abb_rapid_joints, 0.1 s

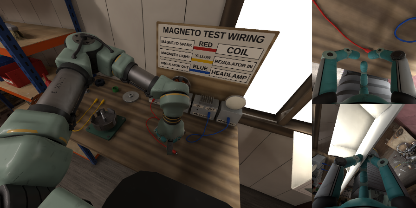R joints 156 64 -134 80 -128 147 -49, 389 -524 322, 0 0 -100, -100 2 0, 0, tips 0 -11 146, 4 2 146, -5 2 145. L joints 105 28 -110 125 -111 86 28, 381 92 43, 0 0 -100, 75 -67 0, 22, tips 0 19 132, 17 -10 132, -16 -9 132. Torso joints 305. Base. Head 23 42. Camera 103 30 507, 69 29 -67, 38 -92 0
T_ROB_R: MoveAbsJ [156.5,64.0,-134.1,79.7,-128.2,147.5,-49.3], vmax, fine, tool0;
T_ROB_R: g_MoveTo 0.0;
T_ROB_R: Set_thumb [0.0,-10.8,145.7];
T_ROB_R: Set_index [4.4,2.2,145.7];
T_ROB_R: Set_middle [-5.0,2.3,145.3];
T_ROB_L: MoveAbsJ [104.8,27.5,-109.9,125.0,-111.4,85.5,28.2], vmax, fine, tool0;
T_ROB_L: g_MoveTo 22.1;
T_ROB_L: Set_thumb [0.0,19.1,132.4];
T_ROB_L: Set_index [16.7,-9.8,132.2];
T_ROB_L: Set_middle [-16.1,-9.4,132.3];
Set_torso [304.5];
Set_base [0.0,0.0,0.0];
Set_head [22.6,41.7];

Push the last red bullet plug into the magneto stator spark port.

T_ROB_R: MoveAbsJ [156.7,64.1,-134.0,79.8,-128.3,147.5,-49.3], vmax, fine, tool0;
T_ROB_R: g_MoveTo 33.8;
T_ROB_R: Set_thumb [0.0,14.6,128.7];
T_ROB_R: Set_index [-26.6,-15.7,115.6];
T_ROB_R: Set_middle [25.7,-14.9,116.5];
T_ROB_L: MoveAbsJ [100.8,26.8,-112.1,124.9,-116.1,83.4,30.9], vmax, fine, tool0;
T_ROB_L: g_MoveTo 22.4;
T_ROB_L: Set_thumb [0.0,19.5,132.3];
T_ROB_L: Set_index [17.2,-10.0,132.4];
T_ROB_L: Set_middle [-16.4,-9.4,132.4];
Set_head [22.5,41.7];
